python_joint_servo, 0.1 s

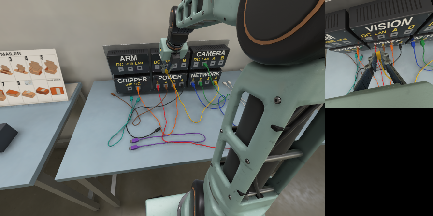R joints 17 7 19 103 2 38 -6, 596 21 228, 53 7 -84, 12 -99 -1, 15. Torso joints 269. Base. Head -8 45. Camera 0 124 558, 70 -10 -71, -14 -99 0
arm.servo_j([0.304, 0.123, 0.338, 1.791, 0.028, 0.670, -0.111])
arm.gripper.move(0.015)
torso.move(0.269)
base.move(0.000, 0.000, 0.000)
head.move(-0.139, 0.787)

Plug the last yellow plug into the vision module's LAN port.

arm.servo_j([0.248, 0.175, 0.303, 1.749, -0.117, 0.655, 0.101])
arm.gripper.move(0.008)
head.move(-0.140, 0.789)
